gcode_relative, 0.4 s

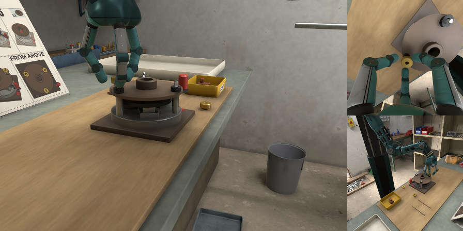R 441 321 121, 0 0 -100, -85 -52 0, 36, tips 0 -26 152, 23 13 153, -22 13 153. Base. Camera 21 681 237, 58 -74 -34, -78 -62 2

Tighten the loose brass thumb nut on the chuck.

G91 G1 X7.7 Y7.1 Z-0.3 A-0.4 B0.0 C-29.1 S25.0
M100 (index) -0.9 -0.3 0.3
